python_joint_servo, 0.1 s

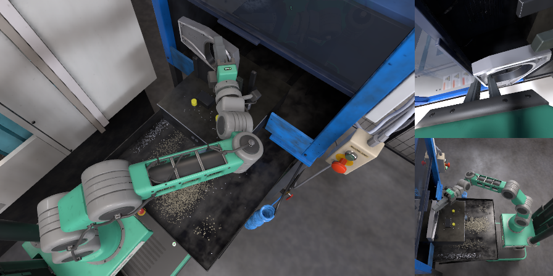R joints 28 21 23 67 -79 -7 -107, 703 36 508, 65 76 4, -1 7 -100, 19. Torso joints 393. Camera 283 -311 1059, 29 29 -91, 66 -75 -3
arm.servo_j([0.482, 0.370, 0.401, 1.166, -1.373, -0.123, -1.875])
arm.gripper.move(0.019)
torso.move(0.393)

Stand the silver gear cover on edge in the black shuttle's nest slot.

arm.servo_j([0.480, 0.391, 0.398, 1.147, -1.370, -0.140, -1.877])
arm.gripper.move(0.000)
